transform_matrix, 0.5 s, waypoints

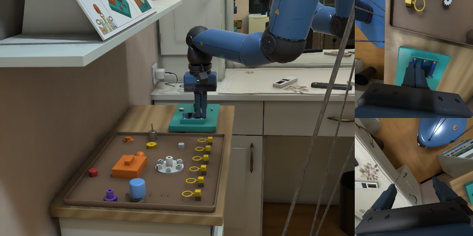R 333 -391 157, 0 0 -100, 0 100 0, 94. L 445 25 53, 0 0 -100, 94 35 0, 6. Base. Camera -92 1110 481, 47 -81 -34, -87 -48 -5
right matrix: -1.000 0.000 0.001 0.333 0.000 1.000 0.000 -0.391 -0.001 0.000 -1.000 0.157; gripper: 0.094
left matrix: -0.354 0.935 0.003 0.445 0.935 0.354 0.000 0.025 -0.001 0.003 -1.000 0.053; gripper: 0.006
base: 0.000 0.000 0.000

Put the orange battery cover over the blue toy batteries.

right matrix: -1.000 0.000 0.000 0.334 0.000 1.000 0.000 -0.391 0.000 0.000 -1.000 0.157
left matrix: -0.342 0.940 0.001 0.449 0.940 0.342 0.000 0.055 0.000 0.001 -1.000 0.067; gripper: 0.028
